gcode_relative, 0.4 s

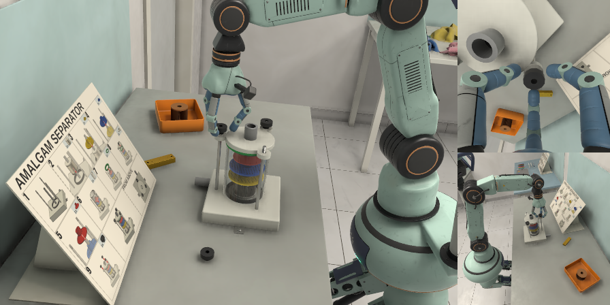R 442 42 211, 0 0 -100, 100 8 0, 39, tips 0 -28 147, 24 14 146, -24 14 146. Base. Camera 487 968 685, -6 -86 -51, -100 3 7

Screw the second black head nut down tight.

G91 G1 X0.1 Y0.0 Z0.0 A0.0 B0.1 C47.6 S39.3
